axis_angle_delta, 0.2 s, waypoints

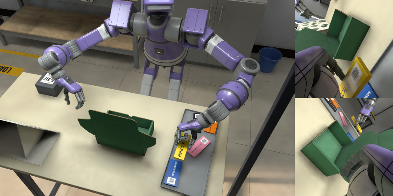R 543 -280 991, 35 -1 -94, 2 100 0, 43, tips 15 18 124, 21 75 125, 4 76 125, -12 76 122. L 580 245 914, 53 -5 -84, 9 100 -1, 25, tips 14 -19 124, 16 -73 125, 6 -44 65, -10 -41 58. Base. Camera 1225 286 1916, -64 -20 -74, -28 96 -2

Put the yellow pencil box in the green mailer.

right position: 0.0 0.0 -0.1; gripper: 4.3; thumb: 0.0 0.1 0.0; index: 0.0 0.0 0.0; middle: 0.0 0.0 0.1; ring: 0.0 0.0 0.0
left position: -2.4 -4.5 0.8; rotation: -0.29 0.12 0.95 1.6; gripper: 0.9; thumb: 0.1 -2.1 -0.5; index: 0.2 2.1 -0.6; middle: 0.0 -0.1 -0.2; ring: 0.0 -0.1 -0.1
base: 0.0 0.0 0.0
